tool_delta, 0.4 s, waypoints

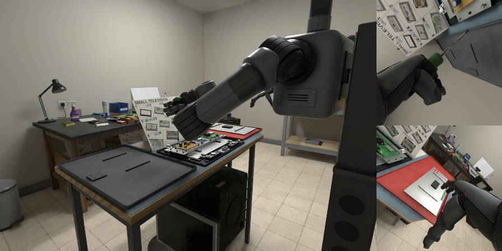R 503 187 1374, 0 100 0, -83 0 55, 96, tips 17 -26 116, 31 121 114, 6 122 115, -20 122 111. L -106 136 862, -76 21 -61, 52 -37 -77, 0, tips 23 -36 94, 25 -44 66, 6 -44 67, -13 -38 59. Base. Camera 370, 0 22 98, 100 1 0

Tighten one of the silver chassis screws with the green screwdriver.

R500500499500500500500t500497498i500500501m500500500r500500500 L514502493484506498500t500499500i500499498m500508497r500502501 B500500500
